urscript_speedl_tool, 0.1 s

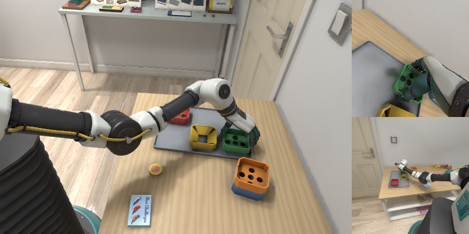R 245 598 587, 0 100 1, 99 0 -13, 89, tips 16 -9 124, 21 96 127, 4 94 126, -12 94 122, -27 92 107. Base. Camera 632, 3 66 75, 100 -4 0

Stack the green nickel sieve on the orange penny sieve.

speedl(in_tool([-0.016, 0.008, -0.166, 0.00, 0.00, 0.00]), a=5)
rq_move(57)
set_thumb([0.000, 0.000, 0.000])
set_index([0.000, 0.000, 0.000])
set_middle([0.000, 0.000, 0.000])
set_ring([0.000, 0.000, 0.000])
set_little([0.000, 0.000, 0.000])
set_base([0.000, 0.000, 0.00])
